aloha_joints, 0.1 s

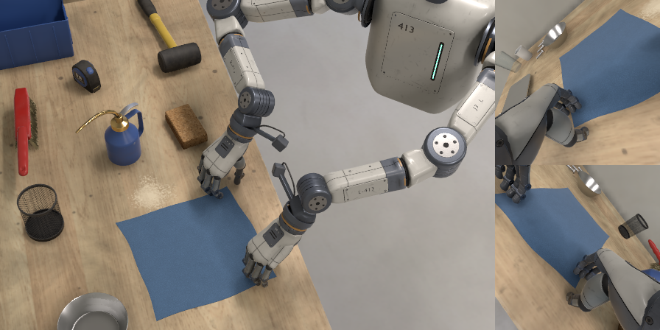R joints 40 68 -59 118 36 -75 75, 422 -276 17, -8 3 -100, 92 -39 -8, 37, tips 15 20 125, 21 72 125, 4 72 125, -12 74 122, -28 76 109. L joints 72 -6 -84 44 60 -53 23, 561 -104 17, -7 4 -100, -85 53 8, 38, tips 15 -21 124, 21 -73 125, 4 -74 125, -12 -74 122, -28 -76 109. Torso joints 637. Camera 1385 273 1436, -56 -29 -77, -47 88 1
[1.264, -0.098, -1.465, 0.770, 1.051, -0.917, 0.398, 0.39, 0.015, -0.021, 0.124, 0.021, -0.073, 0.125, 0.004, -0.074, 0.125, -0.012, -0.074, 0.122, -0.028, -0.076, 0.109, 0.706, 1.180, -1.028, 2.058, 0.630, -1.303, 1.318, 0.38, 0.015, 0.020, 0.125, 0.021, 0.072, 0.125, 0.004, 0.072, 0.125, -0.012, 0.074, 0.122, -0.028, 0.076, 0.109, 0.637]

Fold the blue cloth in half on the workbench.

[1.262, -0.102, -1.466, 0.761, 1.054, -0.917, 0.393, 0.39, 0.015, -0.021, 0.124, 0.021, -0.073, 0.125, 0.004, -0.073, 0.125, -0.012, -0.074, 0.122, -0.028, -0.077, 0.109, 0.704, 1.178, -1.030, 2.052, 0.632, -1.299, 1.315, 0.40, 0.015, 0.020, 0.125, 0.021, 0.073, 0.125, 0.004, 0.073, 0.125, -0.012, 0.074, 0.122, -0.028, 0.077, 0.109, 0.636]
